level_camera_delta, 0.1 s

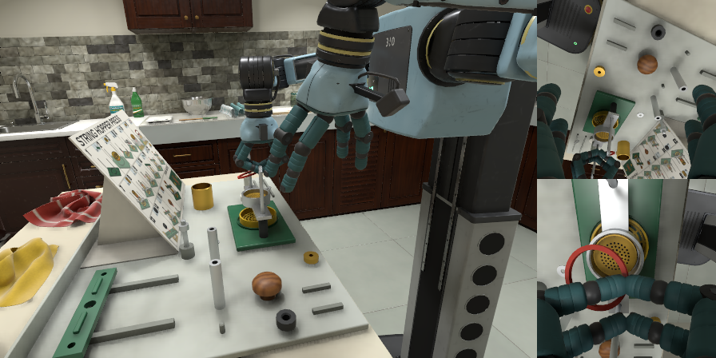R -26 231 672, -1 100 0, 98 1 22, 0, tips 18 -6 109, 19 5 108, -19 6 109, -19 -7 109. L 63 127 404, -15 97 22, -83 0 -56, 112, tips 18 66 131, 19 -66 131, -19 -66 131, -19 66 131. Base. Camera 377, -1 34 94, 100 4 0

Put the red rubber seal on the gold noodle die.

R510511498500500499500t500501499i500498499m500497498r500503498 L500500500500500500500t500500500i500501500m500501500r500499500 B500500500
